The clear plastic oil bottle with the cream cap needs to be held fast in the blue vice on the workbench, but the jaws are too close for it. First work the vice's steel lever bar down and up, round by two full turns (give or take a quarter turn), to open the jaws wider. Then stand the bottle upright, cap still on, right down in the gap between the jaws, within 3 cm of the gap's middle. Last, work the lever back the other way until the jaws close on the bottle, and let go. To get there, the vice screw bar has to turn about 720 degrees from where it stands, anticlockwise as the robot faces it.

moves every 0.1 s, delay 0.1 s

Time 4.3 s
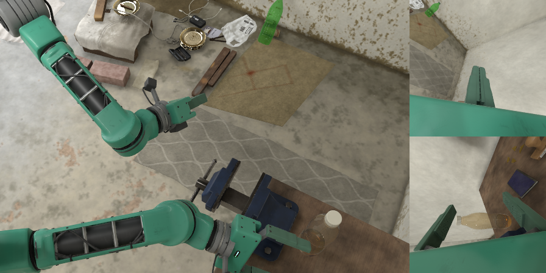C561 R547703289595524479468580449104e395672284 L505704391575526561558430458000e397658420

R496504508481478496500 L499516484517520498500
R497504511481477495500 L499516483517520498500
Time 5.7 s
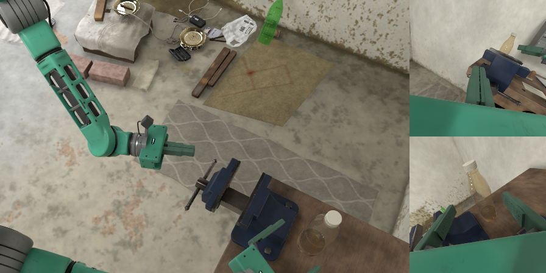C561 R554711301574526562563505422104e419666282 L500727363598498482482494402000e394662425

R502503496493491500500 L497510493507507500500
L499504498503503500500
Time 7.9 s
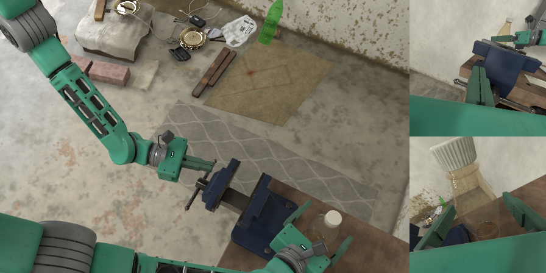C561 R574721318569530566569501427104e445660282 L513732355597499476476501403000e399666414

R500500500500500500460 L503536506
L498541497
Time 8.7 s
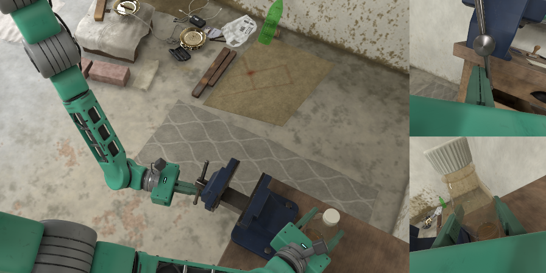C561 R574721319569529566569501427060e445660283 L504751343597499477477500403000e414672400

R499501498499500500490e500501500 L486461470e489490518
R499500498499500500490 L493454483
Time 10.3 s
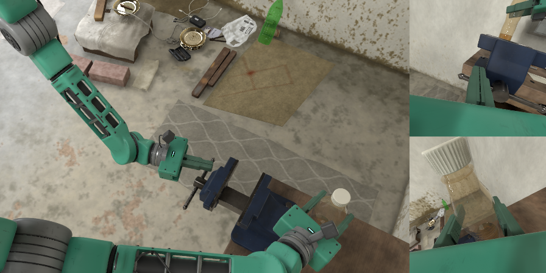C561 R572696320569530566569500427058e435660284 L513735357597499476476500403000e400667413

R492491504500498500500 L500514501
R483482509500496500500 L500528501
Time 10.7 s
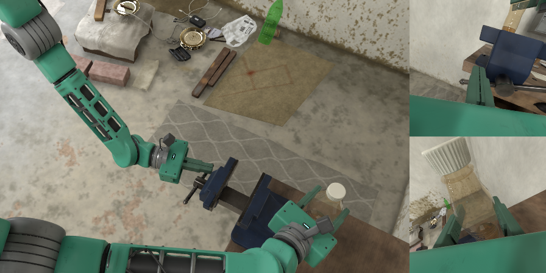C561 R566690323566530569572500430058e430661284 L512742357597498476476500403000e405670409

R454477525500490500500e469500504 L480536470
R450486527500489500500e467501504 L475521461
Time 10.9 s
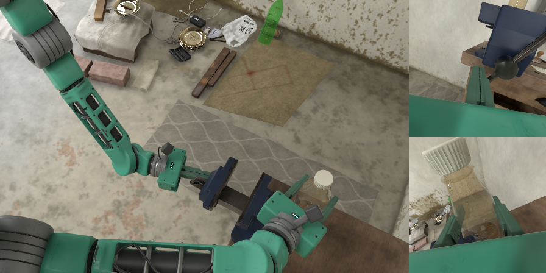C561 R557685328562530573576500435058e424661285 L509750352597499476476500403000e411672404

R449495529500489500500e466502503 L476499457e510503487
R449499529500490500500 L477483457
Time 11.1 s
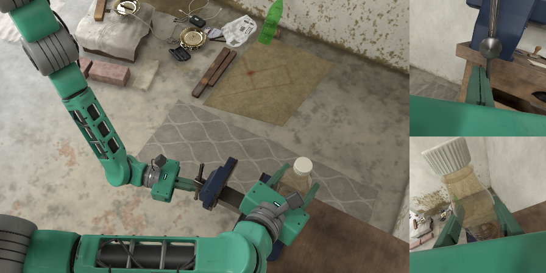C561 R547683334556530577581500441058e417661286 L504751345597499476476501403000e413672401

R452503526501491500500 L483466464
R458502523501492500500 L491455476
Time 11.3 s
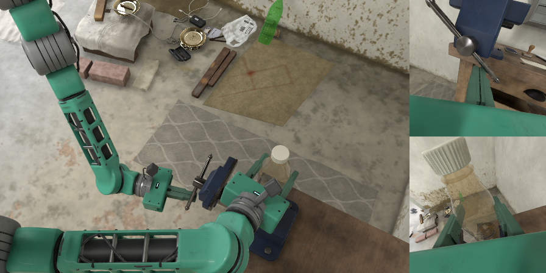C561 R537684339552530580584500446058e410661286 L500746338597500476476501403000e412671404

R468501519500493500500 L501450495
R476500515500495500500 L508450509
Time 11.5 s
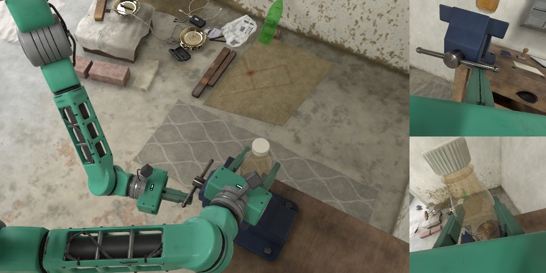C561 R530684343548530582586501449058e405661286 L500738337597501476476501403000e408669410

R486500508 L516458523
L522472535
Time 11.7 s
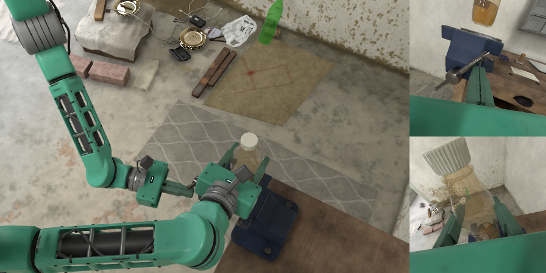C561 R526684345546530583587501451058e403661286 L502729340597500475475500403000e404667417

R500500501500499500500 L522496543
L521511543
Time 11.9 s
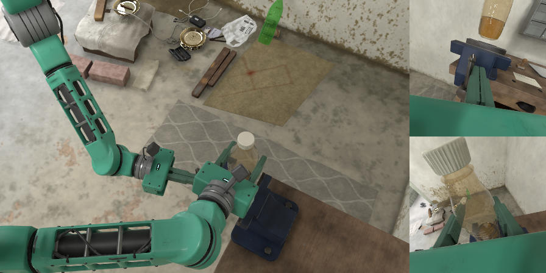C561 R526684344546530584588501452058e403661286 L506727347597500475475500403000e399666419

L517522537
L510526528
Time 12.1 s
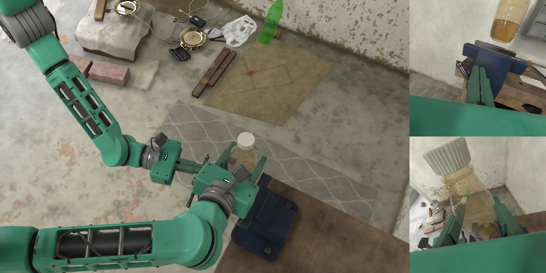C561 R526684345546530584588501452058e403661286 L510730355597499475475500403000e397666417

L504518514
hold
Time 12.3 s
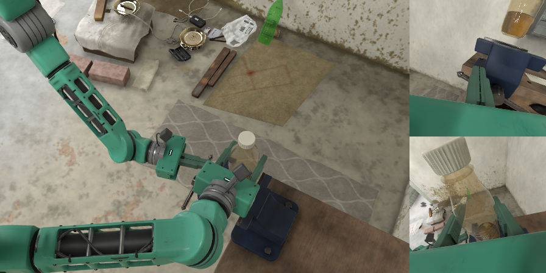C561 R526684345546530584588501452058e403661286 L511735358597499475475500403000e397668415

L500502502
hold
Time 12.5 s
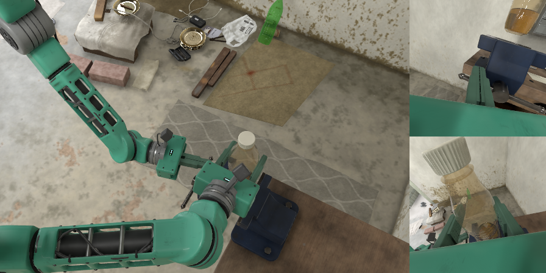C561 R526684345546530584588501452058e403661286 L511735358597499475475500403000e398668415

hold
R500509500501500500500
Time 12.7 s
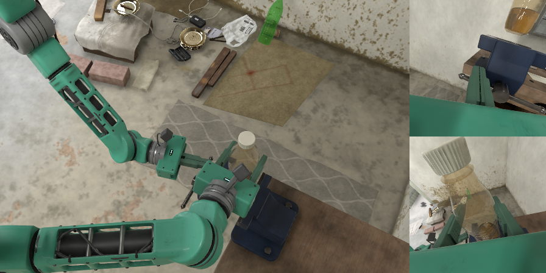C561 R526684345546530584588501452058e403661286 L511735358597499476476500403000e398668415

R499519500502500501500
R499529500
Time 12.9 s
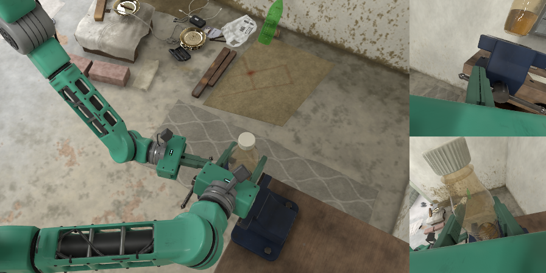C561 R526688345545529584588502452058e404662286 L511735358597499476476500403000e398668415

R499532500
R499532500
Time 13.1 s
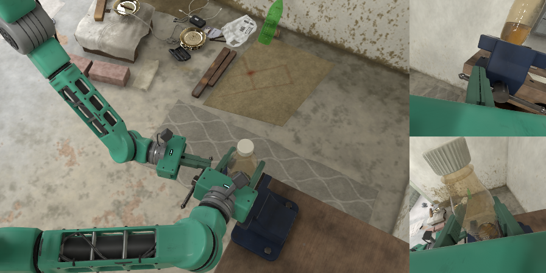C561 R526696345545529584588502452058e404663286 L511735358597499476476500403000e398668415

R499529499
R500524500
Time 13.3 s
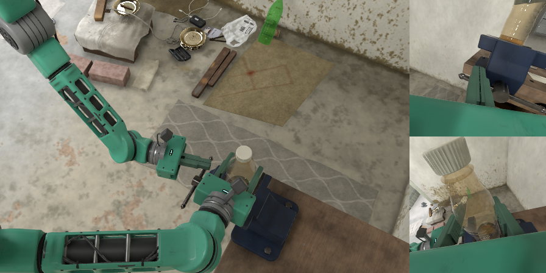C561 R526700345545529584588502452058e405664286 L511735358597499476476500403000e398668415

R500518500
R500509500
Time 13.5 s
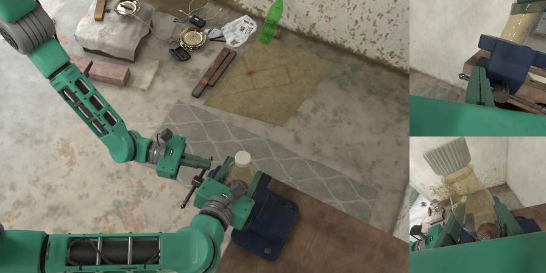C561 R526704345545529584588502452058e406664286 L511735358597499476476501403000e398668415

hold
hold
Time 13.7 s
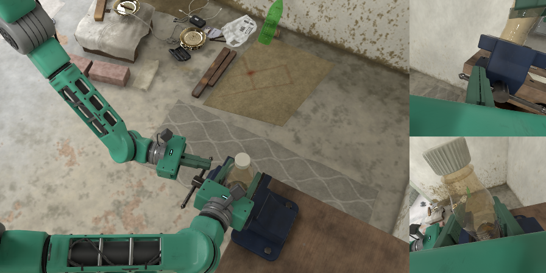C561 R526705345545529584588502452058e406664286 L511735358597499476476501403000e398668415

hold
R500501500500500500540 L498492496
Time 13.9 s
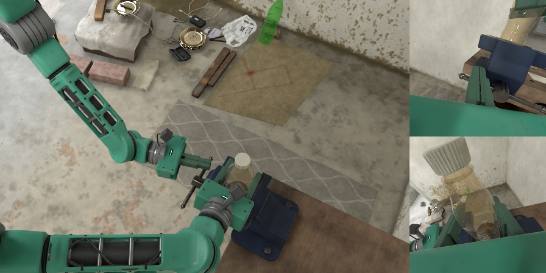C561 R526705345545529584588502452058e406664286 L511735358597499476476501403000e398668415

R500501500500500500540 L495484490
R499501500500500501540 L490477480
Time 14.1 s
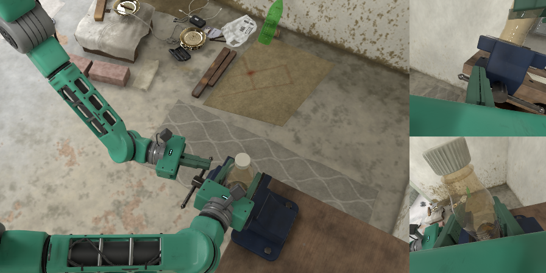C561 R526705345545529584588502452058e406664286 L510732357597499476476501403000e397667417

R499501500500500500540 L485479471
R500500500500500500540 L482488465
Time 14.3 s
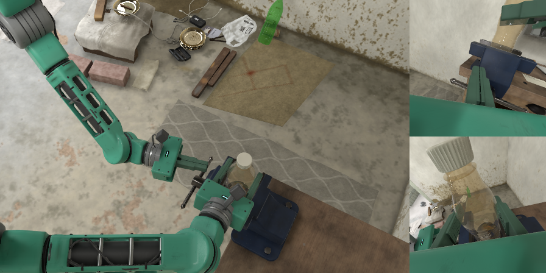C561 R526705345545529584588503452072e406664286 L508728351597499476476500403000e398666419

L481499464
L483512467
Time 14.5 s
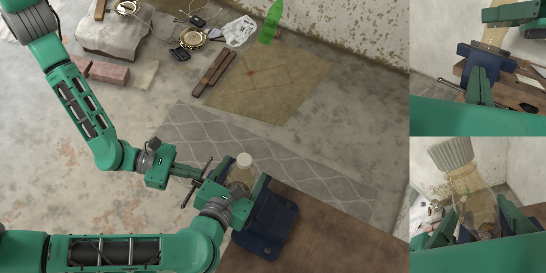C561 R526705345545529584588503452089e406664286 L504727344597499476476501403000e402666419

R499500499 L486524472
R496499492 L491536482
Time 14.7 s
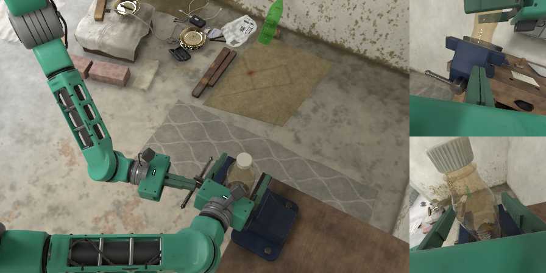C561 R526705345545529584588503452103e406664286 L501731338597499476476501403000e406668415

R492498484e496501500 L497543492e520506462
R487496474e486498500 L504546506
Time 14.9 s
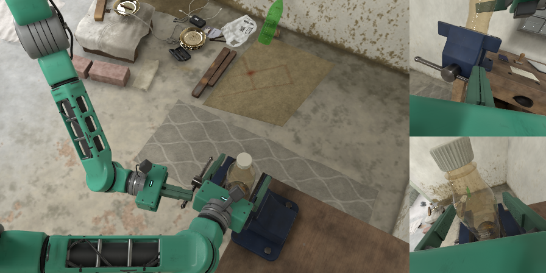C561 R525705342545529584588503452103e404664286 L500738336597498476476500403000e410670408

R483494468 L510546517
R480490464 L516535531
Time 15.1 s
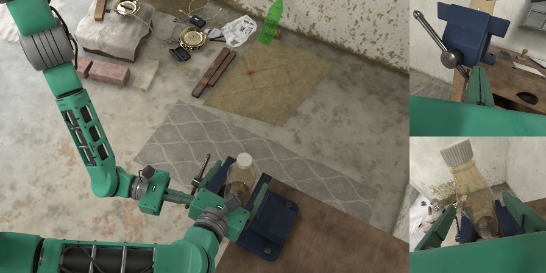C561 R521704335545529584588503452103e401664286 L502747338597498475475500403000e413671401

R481485466 L520519541
R483483468 L522502546
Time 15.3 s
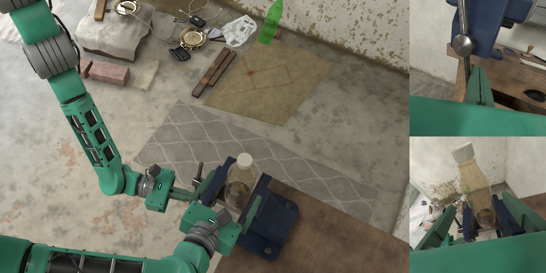C561 R517701328546529584588503452103e397663287 L506751344597498475475500403000e414672400

R485484473 L520486544
R488484480 L515471537
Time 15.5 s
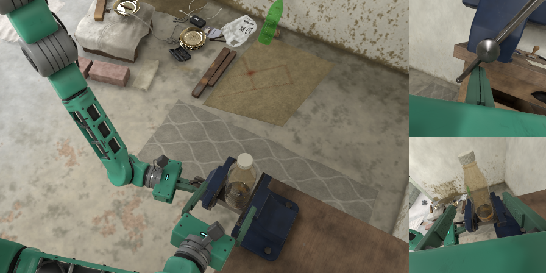C561 R514698321546529584588503452103e395662288 L510749351597499474474501403000e410672405

R491486484 L509460526
R494491491 L502453506
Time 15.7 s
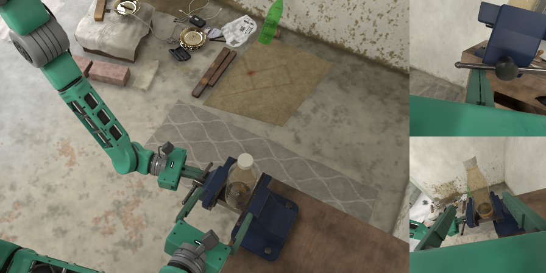C561 R512695318545529584588503452103e393661289 L512743357597500475475501403000e403670411

L495452491
L489458476
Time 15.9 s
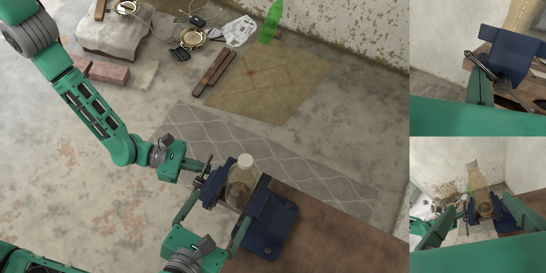C561 R511694317545529584588503452103e393661289 L510735356597501476476501403000e399667415

L485469463
Re500501500 L481488456e520497496
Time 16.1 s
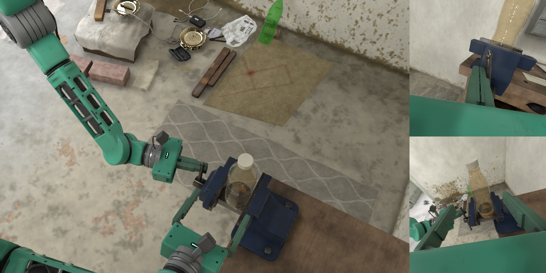C561 R511694318545529584588503452103e393661289 L507729351597500476476501403000e399665418

L481503455
L483519457
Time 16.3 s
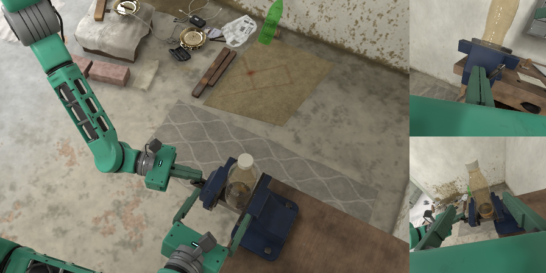C561 R512694318545529584588503452103e393661289 L504729343597500477477501403000e404665416

L487534467
L494544488
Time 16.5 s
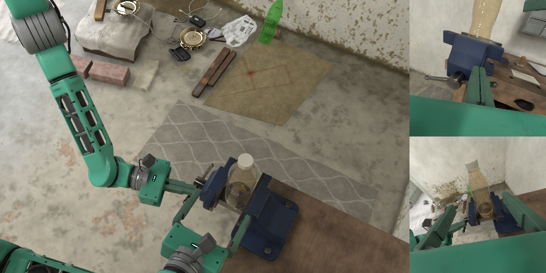C561 R512694317545529584588503452103e393661289 L501735336597499476476500403000e409668409

L501547503
L509544518
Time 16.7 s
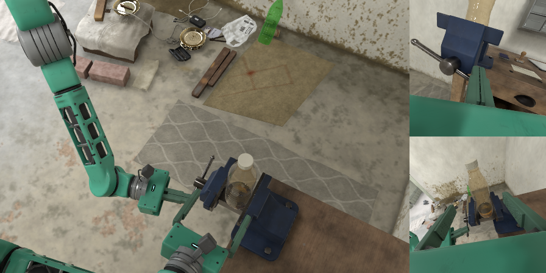C561 R512694317545529584588503452103e393661289 L501743335597498476476500403000e412670402

L515535531
L521519541
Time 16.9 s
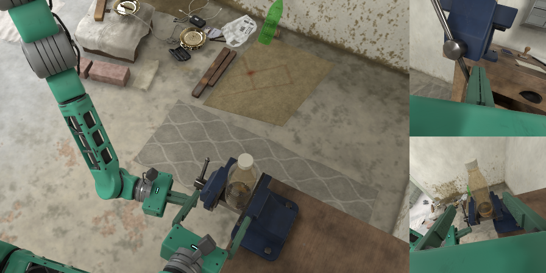C561 R511694317545529584588503452103e393661289 L504750340597498475475500403000e415671398

L522504545
L521485542
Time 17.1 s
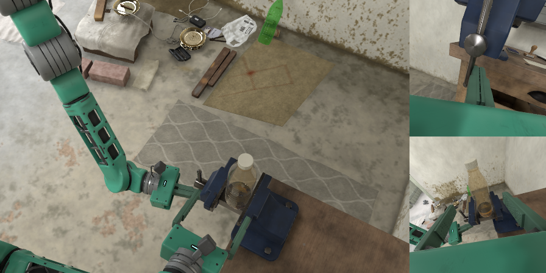C561 R511694317545529584588503452103e393661289 L508751346597498474474501403000e414671400

L518470539
L511458526
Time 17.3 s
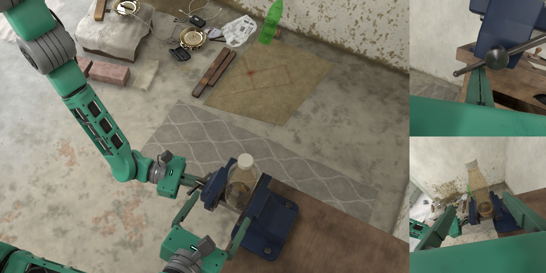C561 R511694317545529584588503452103e393661289 L512746353597499475475501403000e408670407

L504453511
L496453492
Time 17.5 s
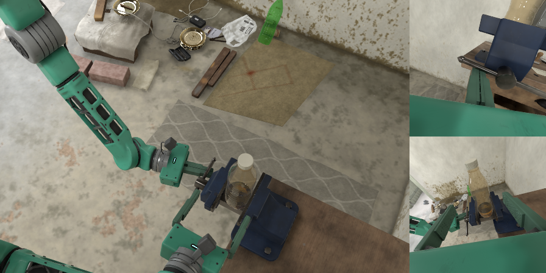C561 R511694317545529584588503452103e393661289 L513739357597501475475501403000e402668412

L491456478
L487468467
